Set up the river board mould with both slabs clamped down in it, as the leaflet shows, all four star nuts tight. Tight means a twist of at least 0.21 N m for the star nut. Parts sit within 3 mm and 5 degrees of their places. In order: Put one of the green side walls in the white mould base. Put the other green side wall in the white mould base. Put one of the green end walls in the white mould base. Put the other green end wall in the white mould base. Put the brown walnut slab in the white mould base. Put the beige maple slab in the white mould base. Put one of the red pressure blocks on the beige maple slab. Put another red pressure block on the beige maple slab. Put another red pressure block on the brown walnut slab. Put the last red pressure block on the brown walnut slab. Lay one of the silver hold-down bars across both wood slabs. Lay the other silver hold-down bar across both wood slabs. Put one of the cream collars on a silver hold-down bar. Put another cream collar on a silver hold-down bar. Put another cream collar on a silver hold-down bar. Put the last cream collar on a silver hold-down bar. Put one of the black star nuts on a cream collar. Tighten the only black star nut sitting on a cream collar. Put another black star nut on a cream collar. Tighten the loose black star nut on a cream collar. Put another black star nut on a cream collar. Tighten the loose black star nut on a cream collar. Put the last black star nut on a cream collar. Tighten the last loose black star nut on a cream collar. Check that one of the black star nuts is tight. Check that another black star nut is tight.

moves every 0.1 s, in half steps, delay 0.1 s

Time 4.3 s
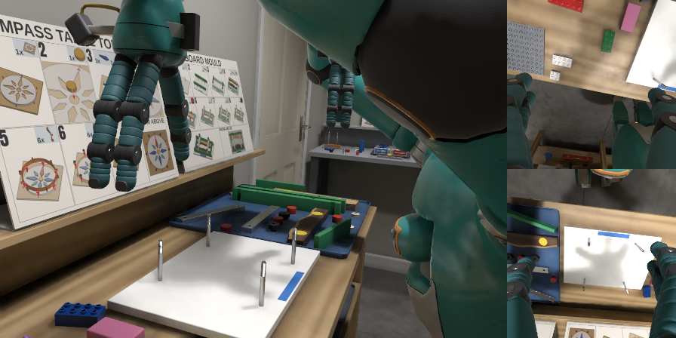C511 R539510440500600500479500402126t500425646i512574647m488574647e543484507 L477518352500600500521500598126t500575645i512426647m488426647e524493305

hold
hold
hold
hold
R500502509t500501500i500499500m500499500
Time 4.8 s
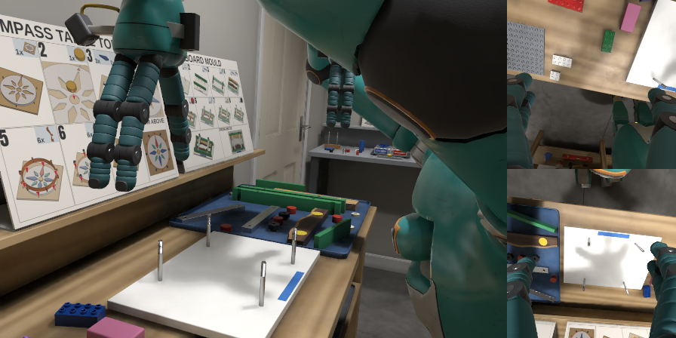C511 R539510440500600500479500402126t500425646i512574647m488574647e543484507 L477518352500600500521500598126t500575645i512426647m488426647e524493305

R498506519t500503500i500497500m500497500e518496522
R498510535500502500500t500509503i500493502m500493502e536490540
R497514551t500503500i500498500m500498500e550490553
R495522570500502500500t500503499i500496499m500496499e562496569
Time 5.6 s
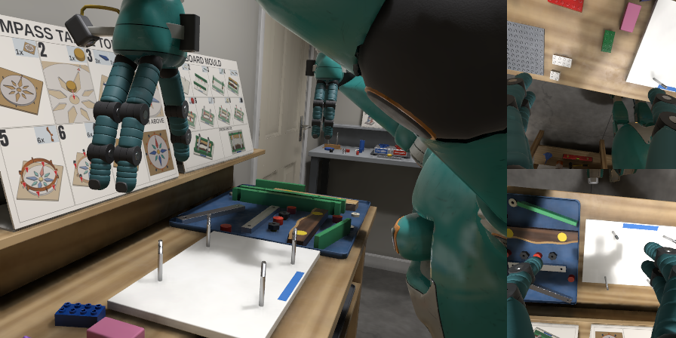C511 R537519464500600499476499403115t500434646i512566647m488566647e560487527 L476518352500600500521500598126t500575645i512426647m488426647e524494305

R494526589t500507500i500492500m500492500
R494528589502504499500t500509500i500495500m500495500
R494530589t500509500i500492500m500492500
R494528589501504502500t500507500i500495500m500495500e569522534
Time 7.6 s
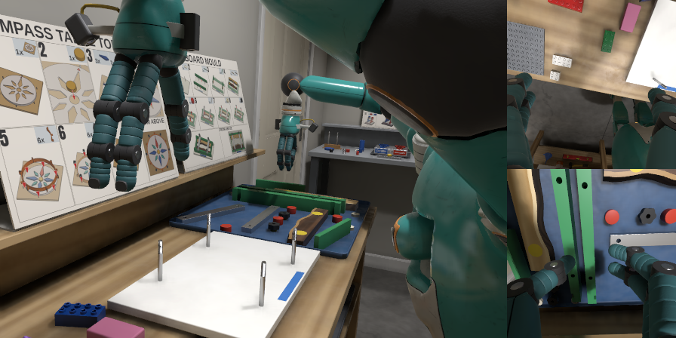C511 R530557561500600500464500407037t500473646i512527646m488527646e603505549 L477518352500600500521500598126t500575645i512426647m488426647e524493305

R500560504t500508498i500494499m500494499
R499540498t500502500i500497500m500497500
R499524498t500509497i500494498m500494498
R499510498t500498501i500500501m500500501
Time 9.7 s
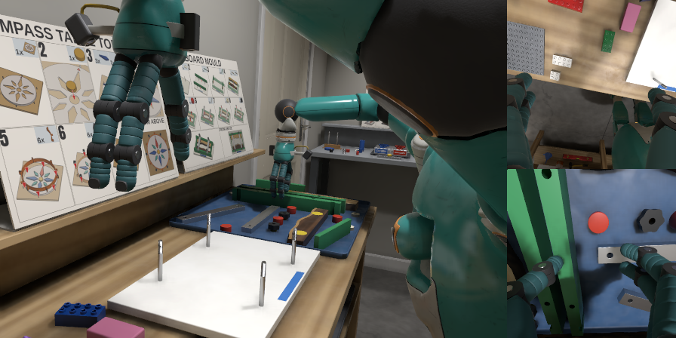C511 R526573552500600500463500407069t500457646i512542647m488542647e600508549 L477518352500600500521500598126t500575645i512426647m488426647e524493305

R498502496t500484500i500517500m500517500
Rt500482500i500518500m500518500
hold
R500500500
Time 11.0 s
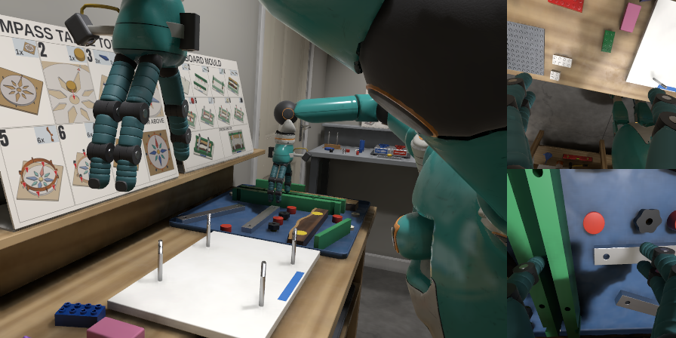C511 R526575551500600500463499407108t500437646i512562647m488562647e600509549 L477518352500600500521500598126t500575645i512426647m488426647e524493305

R500512500
R500512500
R501512502
R501512502
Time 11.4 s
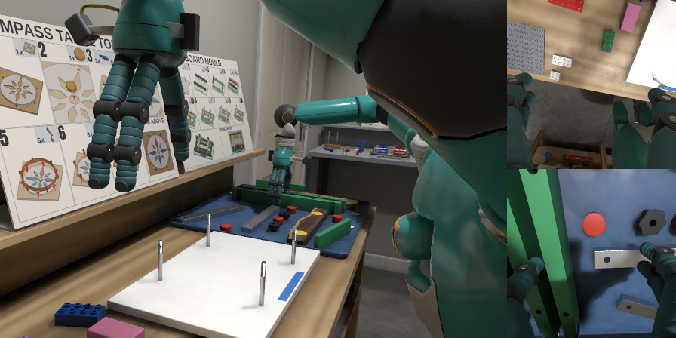C511 R526577551500600500463499407108t500437646i512562647m488562647e600509550 L477518352500600500521500598126t500575645i512426647m488426647e524493305

R500510500
R500508500t500500499
R500506500
R500504500
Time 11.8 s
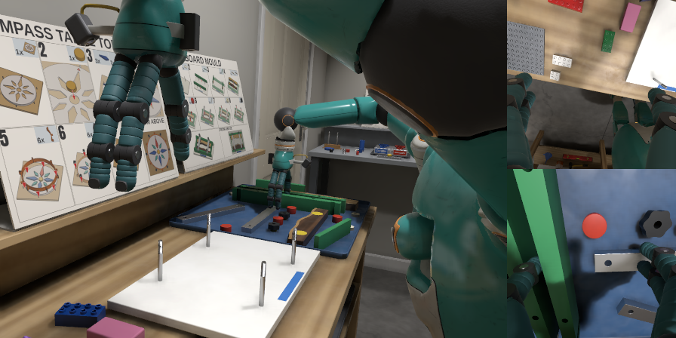C511 R526579551500600500463499407108t500437646i512562647m488562647e600510550 L477518352500600500521500598126t500575645i512426647m488426647e524493305

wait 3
Rt500499501
hold
R499500498
R498500496
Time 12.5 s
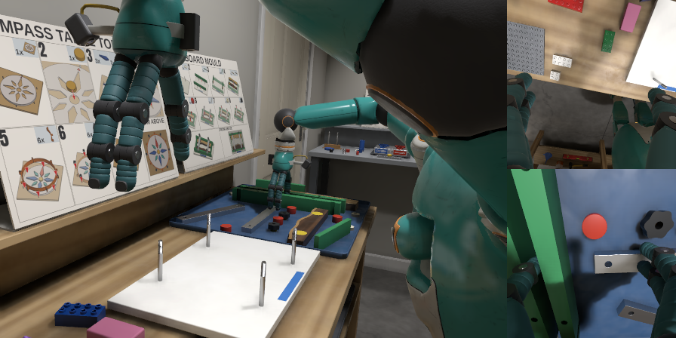C511 R526580551500600500463500407108t500437646i512562647m488562647e600510550 L477518352500600500521500598126t500575645i512426647m488426647e524493305

R497500495
R496500493t500501500
R495500491
R495500491
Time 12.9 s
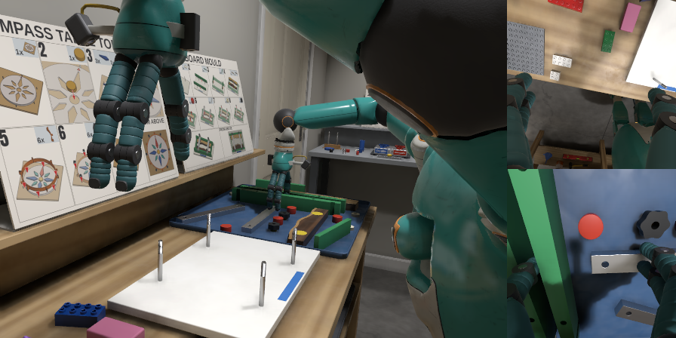C511 R525580550500600500463500407109t500436646i512562647m488562647e599510550 L477518352500600500521500598126t500575645i512426647m488426647e524493305

R495500491t500502500
R498500492
R498500492t500502499
R497500495
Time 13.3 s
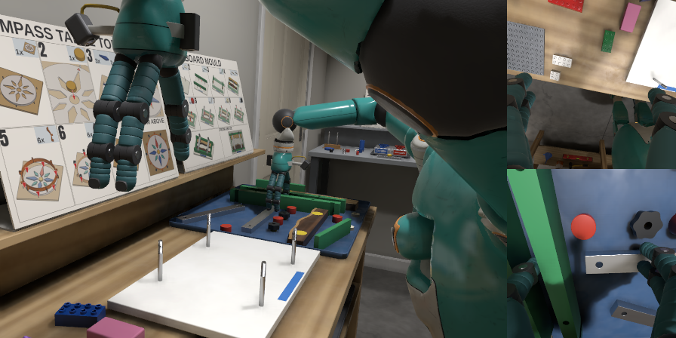C511 R525580548500600500463500407108t500437646i512562647m488562647e598510550 L477518352500600500521500598126t500575645i512426647m488426647e524493305

R498500496
R499498498
R499498498
Rt500500501
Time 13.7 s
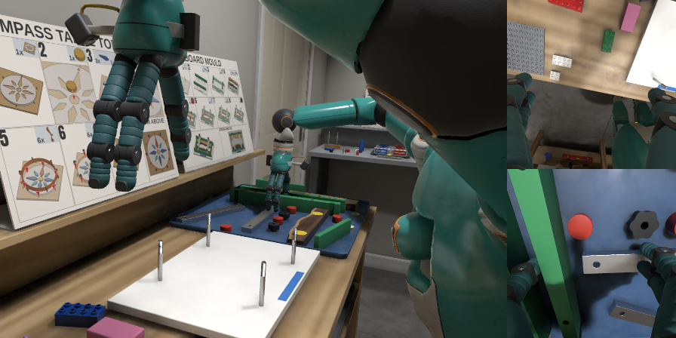C511 R524580548500600500463499407108t500437645i512562647m488562647e598510550 L477518352500600500521500598126t500575645i512426647m488426647e524493305

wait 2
R501500502t500502501
R502500504t500508501i500496500m500496500
R504500507t500520502i500486502m500486502
R504500512500498500500t500524501i500483502m500483502
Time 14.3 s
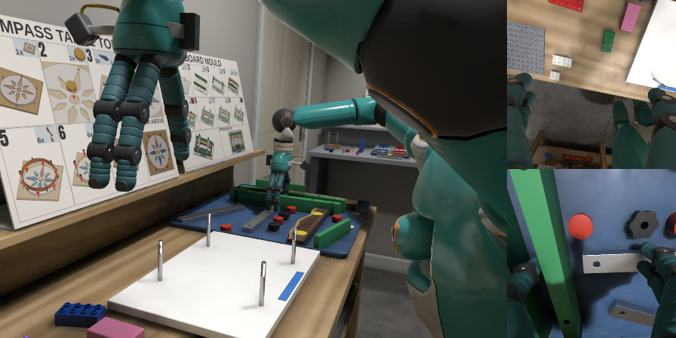C511 R524580548500600500464499407106t500439646i512561647m488561647e598510550 L477518352500600500521500598126t500575645i512426647m488426647e524493305

R504500512t500530498i500478501m500478501
R505500511t500523497i500482500m500482500
R505500511
R505500511t500506499i500495500m500495500
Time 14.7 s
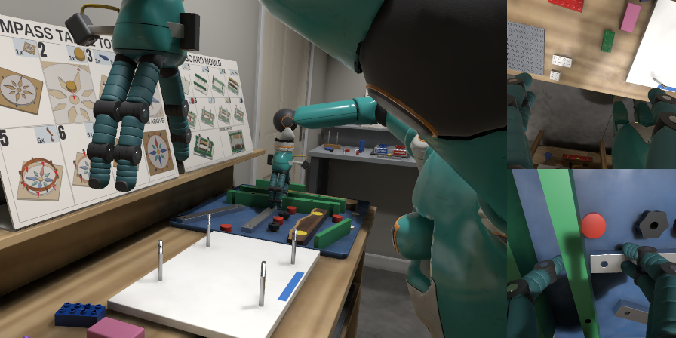C511 R525580550500600499464499407056t500467646i512540649m488540649e599510550 L477518352500600500521500598126t500575645i512426647m488426647e524493305

R505500511500498500500t500479501i500499498m500499498
R505500511t500491500i500499498m500499498
R505500513i500500498m500500498
R505500513t500505499i500496499m500496499
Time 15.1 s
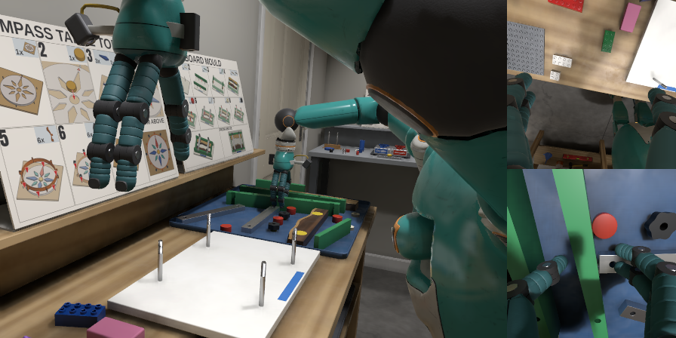C511 R526580553500600499465499406057t500460646i512534647m488534647e600510550 L477518352500600500521500598126t500575645i512426647m488426647e524493305

R504500512t500505500i500496500m500496500
R504500512500498500500t500508500i500495500m500495500
R504500512t500510500i500495500m500495500
R505500511t500505500i500495500m500495500
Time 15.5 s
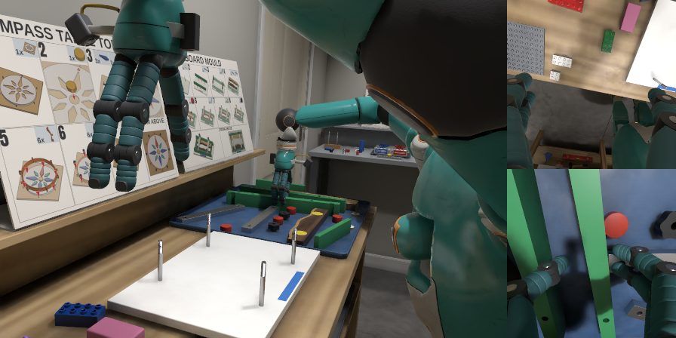C511 R527580556500600499466499406048t500466646i512531646m488531646e601509550 L477518352500600500521500598126t500575645i512426647m488426647e524493305

R505500509t500505500i500495500m500499500
R503500505t500504500i500495500m500501500
Rt500504499i500498499m500497499
R501500502t500512496i500492497m500490497
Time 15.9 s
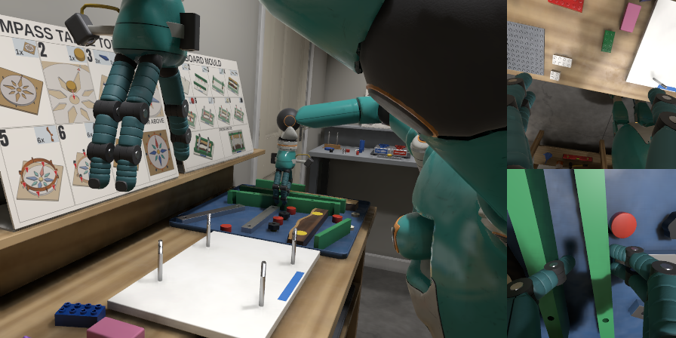C511 R528580557500600499466499406037t500473645i512526647m488528647e602509550 L477518352500600500521500598126t500575645i512426647m488426647e524493305

Rt500521492i500484495m500482495
Rt500529486i500477492m500476492
Ri500481493
Rt500525487i500478492m500478492
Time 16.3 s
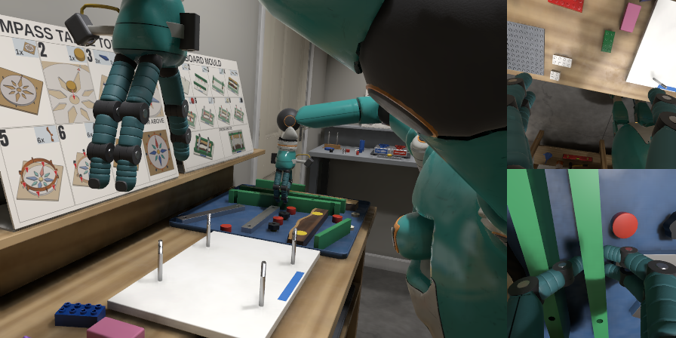C511 R528580558500600499466499406017t500485642i512518644m488520644e602509550 L477518352500600500521500598126t500575645i512426647m488426647e524493305

Rm500478492
hold
Ri500478491
Rm500478491
R500498500
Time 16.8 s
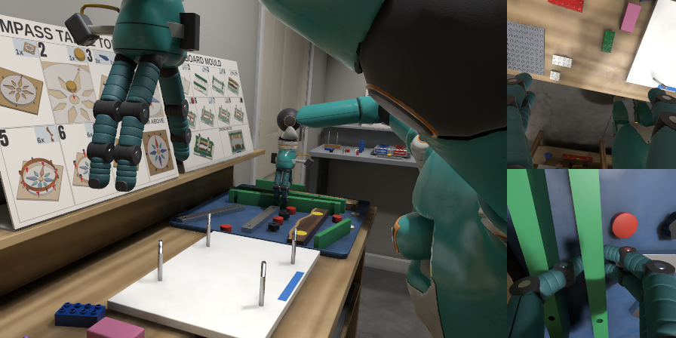C511 R528580557500600499466499406016t500486642i512518645m488519645e602509550 L477518352500600500521500598126t500575645i512426647m488426647e524493305

R500492500
R500482500
R501466497503500501500
R505454493
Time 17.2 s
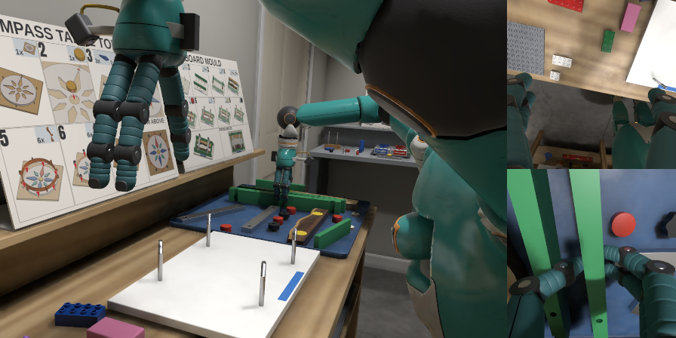C511 R528577558500600500466499406016t500486642i512518645m488519645e602509550 L477518352500600500521500598126t500575645i512426647m488426647e524493305

R524446481500498500500
R541442466500494500500
R541446452500488500500
R532454443499482498500
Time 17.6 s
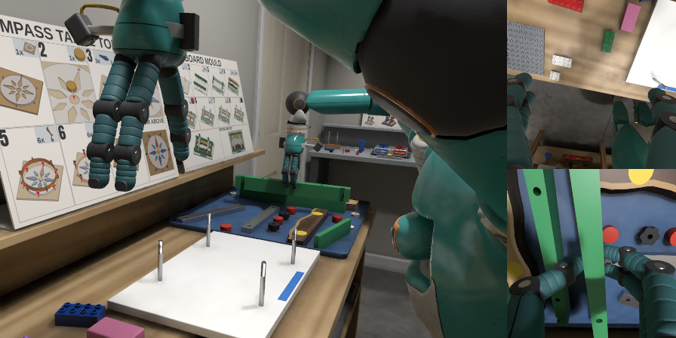C511 R534566552499600501469500405016t500486642i512518645m488519645e608505548 L477518352500600500521500598126t500575645i512426647m488426647e524493305

R516462443499476498500
R500470444500472500500
R490478445500470500500
R484480447499470498500
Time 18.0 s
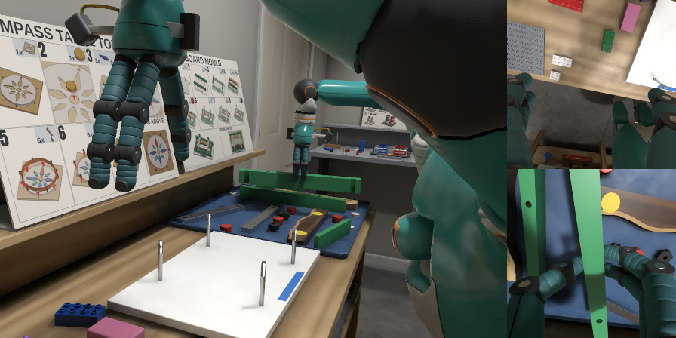C511 R537558539499600501488501401016t500486642i512518645m488519645e612502547 L477518352500600500521500598126t500575645i512426647m488426647e524493305

R481480449499470498500
R480484447500470500500
R479486446498470501500
R477486442498470501500
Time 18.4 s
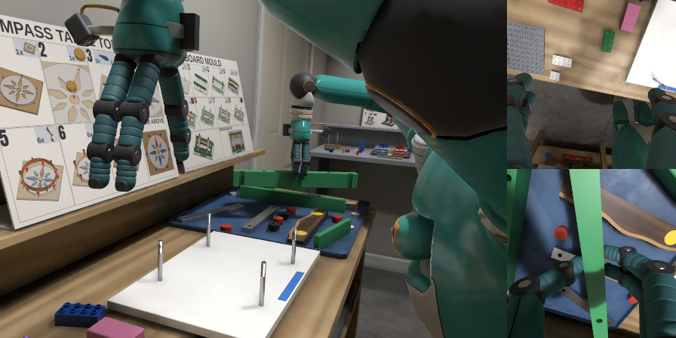C511 R533555528499600501511501401016t500486642i512518645m488519645e605504548 L477518352500600500521500598126t500575645i512426647m488426647e524493305

R473490442499470498500e446508500
R468492442500470500500
R466492439500470500500
R465496435500470500500
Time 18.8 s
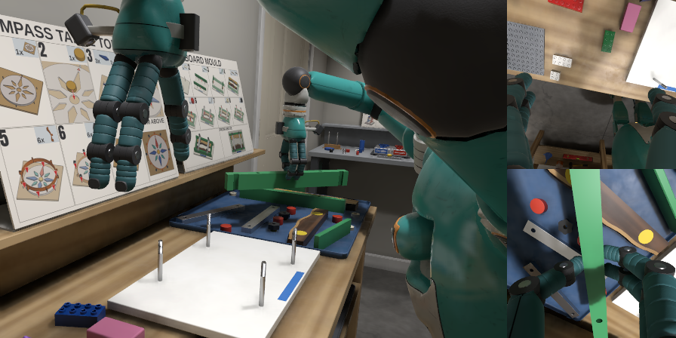C511 R526553515500600501534501406016t500486642i512518645m488519645e594506548 L476518352500600500521500598126t500575645i512426647m488426647e524493305

R460498435500470500500
R458498436500470500500
R460498435500472500500
R461498432498470501500
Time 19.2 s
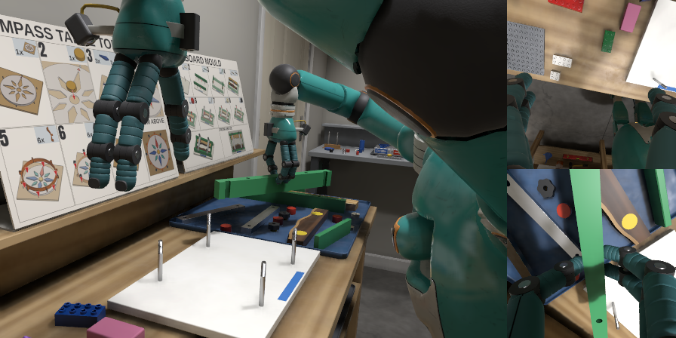C511 R517552500500600501555501416016t500486642i512518645m488519645e577509546 L476518352500600500521500598126t500575645i512426647m488426647e524493305

R460498431498470501500
R460498431500470500500e429504462
R460498431500470500500
R457498430500470500500
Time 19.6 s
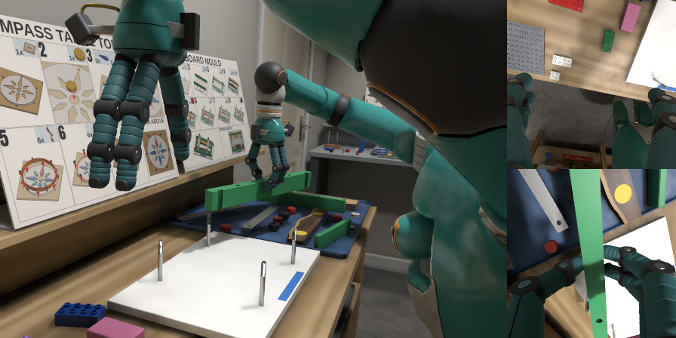C511 R509552485500600500573500431016t500486642i512518645m488519645e560512538 L477518352500600500521500598126t500575645i512426647m488426647e524493305

R457500430500472500500
R457498430500474500500
R456500431498476501500e446486442
R453502430498478501500e454476441
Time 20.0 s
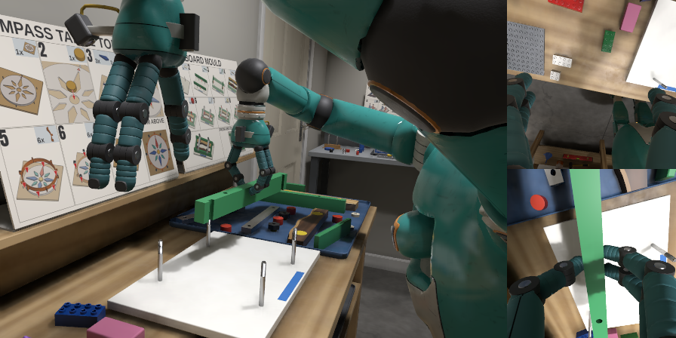C511 R499552469501600500585500448016t500486642i512518645m488519645e546513527 L476518352500600500521500598126t500575645i512426647m488426647e524493305

R453502430501484502500
R452502428499488503500
R453514430500490500500
R452508432501492502500t500524488i500477490m500478491
